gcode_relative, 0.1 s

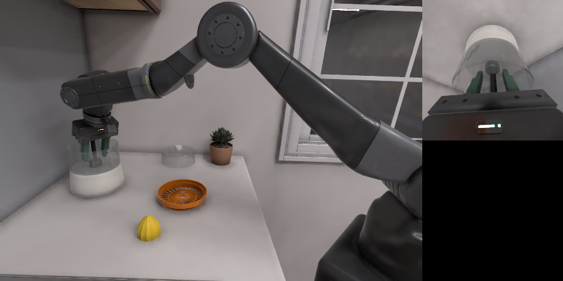R 764 369 106, 34 6 -94, -18 98 0, 45. Camera 58 527 370, 71 -64 -31, -66 -75 3

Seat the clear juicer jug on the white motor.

G91 G1 X0.0 Y0.0 Z0.0 A0.0 B0.0 C0.0 S67.7
